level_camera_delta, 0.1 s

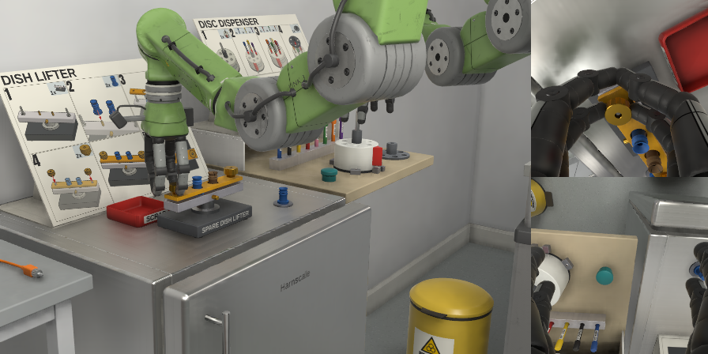R 215 250 1422, 0 100 0, -53 0 -85, 126, tips 18 -74 147, 18 74 147, -18 74 147, -18 -74 147. L -168 334 1145, 0 100 0, -38 0 93, 0, tips 19 2 145, 18 -7 146, -18 -18 146, -18 16 146. Base. Camera 422, 0 27 96, 100 -1 0

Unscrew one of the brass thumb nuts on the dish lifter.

R500500500500500500500 L503500497500469500500t500472479i500541468m500543472r500457471 B500500500
